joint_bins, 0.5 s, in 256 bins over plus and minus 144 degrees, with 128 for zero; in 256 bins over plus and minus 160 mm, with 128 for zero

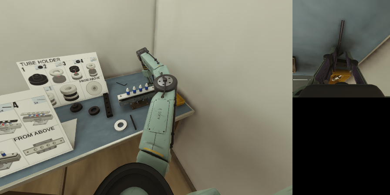R joints 38 101 -98 45 86 -105 -28, 841 -262 33, -19 -31 -93, 55 -82 16, 26. Torso joints 618. Base. Head -16 43. Camera 236 -23 493, 70 -20 -68, -28 -96 0

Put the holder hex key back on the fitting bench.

129 130 130 131 129 125 130 55 128 128 128 128 128 128
